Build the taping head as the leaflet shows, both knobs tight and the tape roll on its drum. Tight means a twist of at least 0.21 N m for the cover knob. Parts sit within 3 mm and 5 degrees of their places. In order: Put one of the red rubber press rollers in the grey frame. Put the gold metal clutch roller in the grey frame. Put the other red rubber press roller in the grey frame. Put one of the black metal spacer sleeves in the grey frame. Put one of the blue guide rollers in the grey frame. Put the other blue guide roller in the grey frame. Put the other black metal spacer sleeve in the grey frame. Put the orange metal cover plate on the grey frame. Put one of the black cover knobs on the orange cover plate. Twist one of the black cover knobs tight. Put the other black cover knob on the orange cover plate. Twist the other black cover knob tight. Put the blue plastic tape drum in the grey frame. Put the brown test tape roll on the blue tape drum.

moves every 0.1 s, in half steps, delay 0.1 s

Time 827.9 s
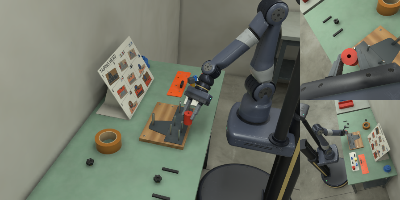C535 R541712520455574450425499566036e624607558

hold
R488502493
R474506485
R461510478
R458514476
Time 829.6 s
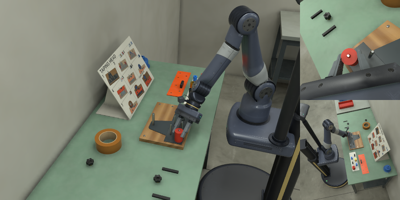C535 R531733514455573449425499566036e594614551

hold
R502498501
hold
hold
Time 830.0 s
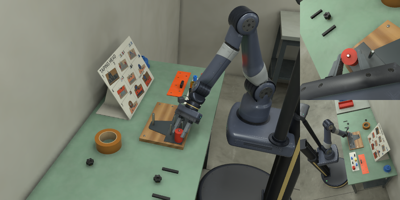C535 R531733514455574450425499566036e594614551

hold
R500500500500500500510
R500500500499500502508
hold
R502498504500500500500
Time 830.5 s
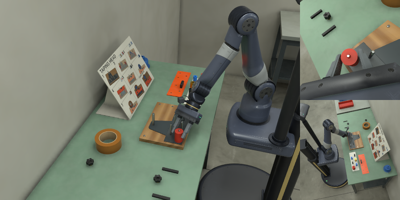C535 R531733514455573449425499566044e594614551

hold
R502486501
R502470504501500498500
R502446517501504498500
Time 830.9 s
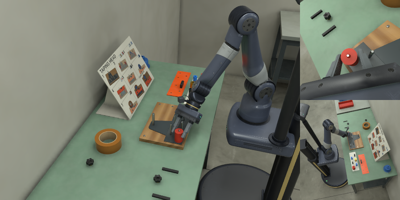C535 R531731514455574449425499566044e597612552

R502426534500508500500
R501438564498518499500
R500468593498528499500
R497488609500532500500
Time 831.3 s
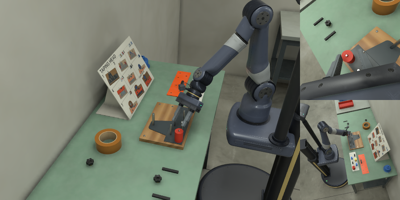C535 R531719524451574454432500573044e613608558

R498498612501534498500
R501500611501534498500
R508502612501536498500
R515502612501536498500
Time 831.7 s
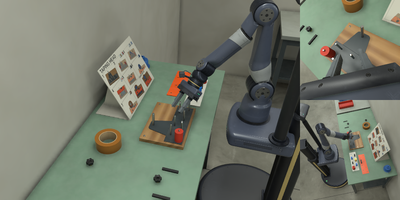C535 R531718548441574468452501588044e618607561

R522502613501536498500
R528502612501534498500
R536502611501534498500
R543502606501534498500
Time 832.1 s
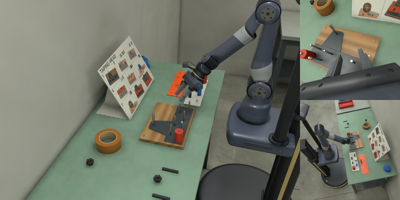C535 R537718572436575483476501597044e622607562

R549502600501534498500
R553502598501532498500
R555502600502532497500
R553508598502532497500
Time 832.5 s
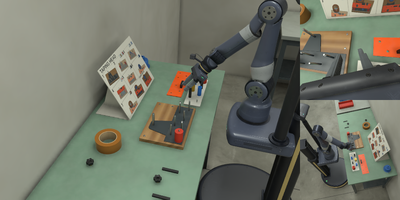C535 R547718593434576499500501600044e626607562

R553514598501532498500
R547526596501530498500
R541538592500530497500
R528538569500522497500
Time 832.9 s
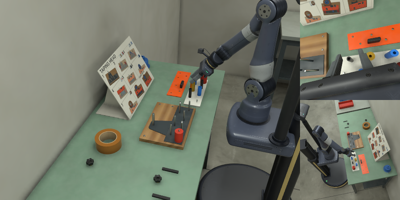C535 R558722614437576514523501597044e622607569

R517530543501514498500
R509518522
R504506508501504498500
hold
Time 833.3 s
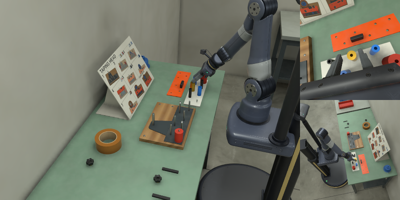C535 R561727622439577520532501595044e619608575

R500500500
hold
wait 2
R500500497
hold
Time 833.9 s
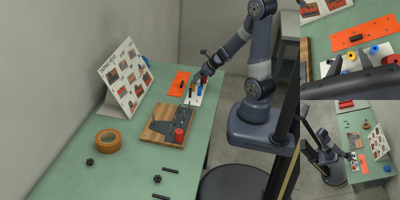C535 R561727622440577520532500595044e619608575

R500500500
hold
hold
R497510500
R496522502500500503500
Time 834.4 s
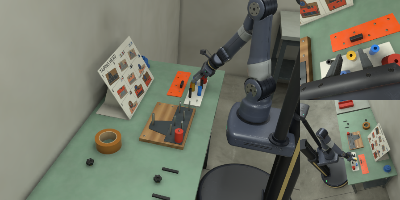C535 R561728622439577521532500595044e618609576

R495532504
R494536505
R493532502
R496524502
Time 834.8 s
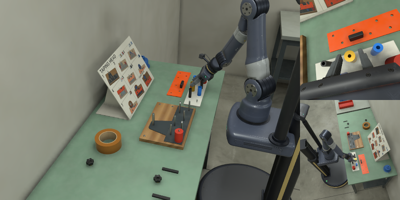C535 R559735623439576521532500595044e612612585

R500512500
R500504500
hold
R500500500500500500460
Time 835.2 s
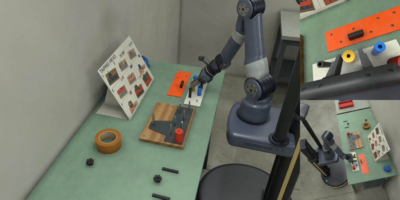C535 R559737623439576521532500595044e611613587

R500498500500500500460
R500498500500500500460
hold
hold
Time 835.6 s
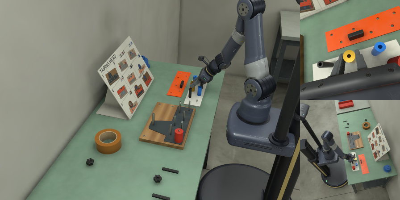C535 R559737623439576521532500595028e611613587

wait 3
R500482500
R500460500
R498430496502498501500
R494408488502496501500
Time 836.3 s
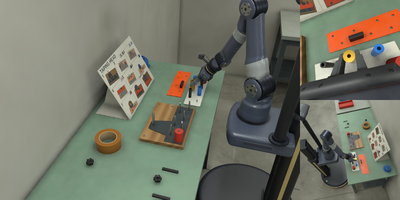C535 R559731623439576520532500595028e617609578

R482408464500488500500
R468426440498478499500
R455454418500468500500
R449482406499464502500
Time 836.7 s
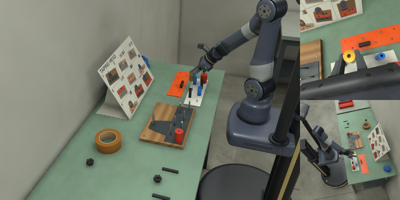C535 R554713613437576514520499598028e628606561

R446494399497462500500
R450498394499460502500
R457500392499460502500
R464500395497462500500
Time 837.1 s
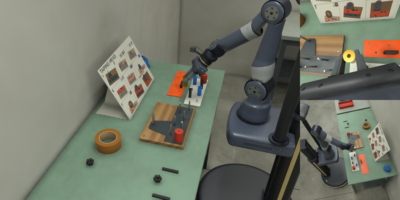C535 R543712591435576495492499600028e628606560

R469500393497462500500
R473500394499462502500
R477500389500460500500
R480500391498460499500
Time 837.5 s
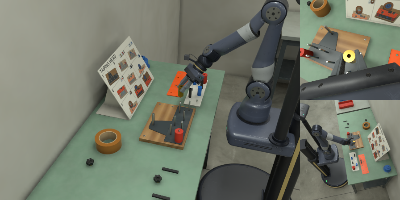C535 R536712568439576477464499593028e626607560

R483500391497460500500
R484500392499462502500
R487500392499462502500
R489500399497464500500
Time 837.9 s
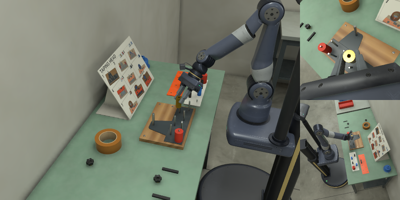C535 R532712545448576461439499580028e620607560

R492500421498472499500
R496500449498480499500
R500500477
R500500493
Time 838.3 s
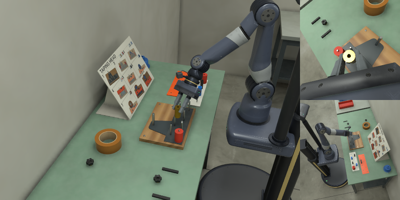C535 R531712530457576452426500567028e615608559

hold
hold
R490502493
R478506483
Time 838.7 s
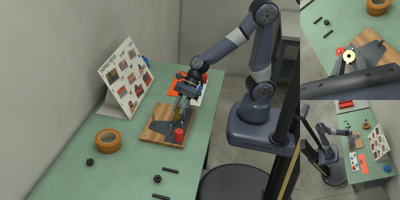C535 R530712529457576452426500567028e614608559

R469510474
R468512473
R477514480
R490518493
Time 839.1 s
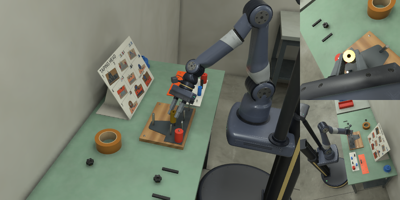C535 R524715524457576452426501567028e606609557

R498518499
R502520501
R502530501
R502544501
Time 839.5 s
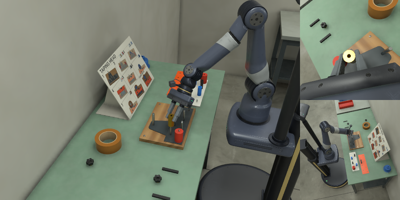C535 R523721523457576452426500567028e601611556

R502552501
R502554501
R502542501
R502524501
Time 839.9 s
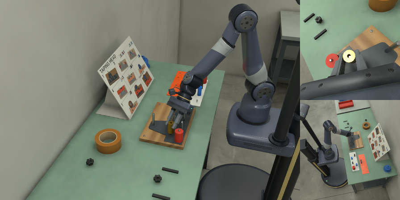C535 R523731523457576452426501567028e591615556

R502510501
hold
hold
R502498501500500500500
hold
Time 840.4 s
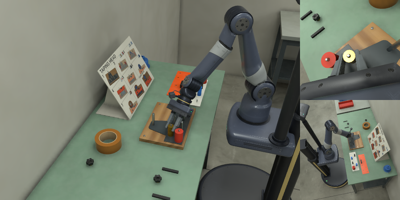C535 R523733523457576451426500567028e591615555

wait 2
R500500500500500500510
R500500500500500500507
hold
R502498501
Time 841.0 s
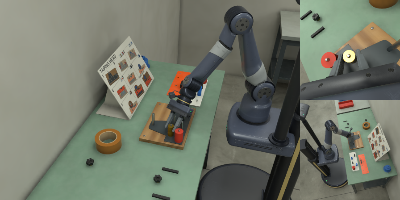C535 R523733523457576452426500567035e590615555

hold
R502486504
R502470504
R505446514500502500500
R507426530500508500500
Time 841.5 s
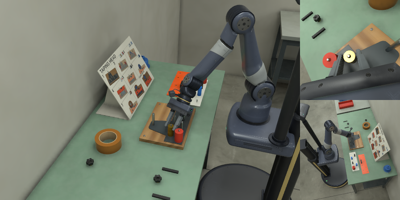C535 R523729524457576452426500567035e597612556

R511440561500518500500
R515466589500528500520
R516486605500534500500
R516496608502534501500
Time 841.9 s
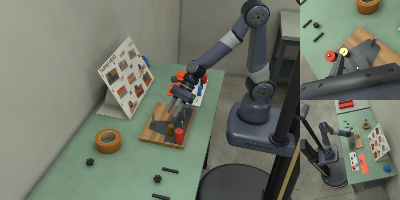C535 R525718539449576459437500578035e611608560

R517500609502536501500
R520502609500536500500
R526502608500536500500
R530502606502536501500
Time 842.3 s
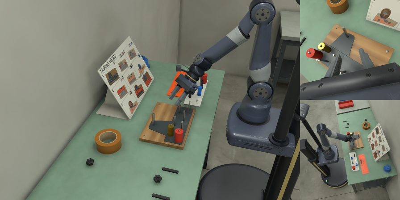C535 R530717562440576474460500592055e617607563

R536502605502534501500
R543502606500536500500
R548502602500536500500
R553500598502536501500
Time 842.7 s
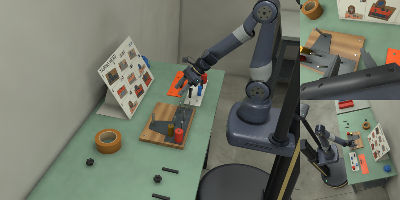C535 R538718584435575490485500599055e621607564

R559502598503536500500
R562502593501534498500
R566502591501534498500
R569502588500534500500
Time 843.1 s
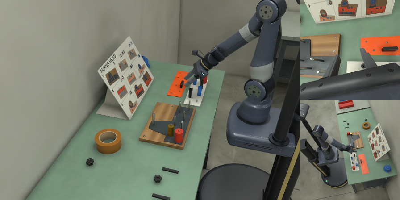C535 R550717604434575507511500599055e625607563

R570502586500532500500
R572502587501532498500
R569508588503534500500
R569516588503534500500
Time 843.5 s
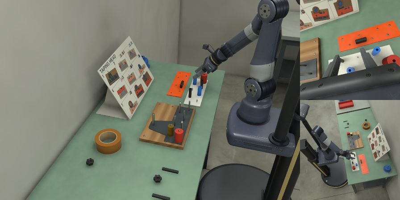C535 R565718623437575522534500594055e626607565

R563528586500532500500
R553538578500528500500
R540538563501524498500
R524530541501516498500
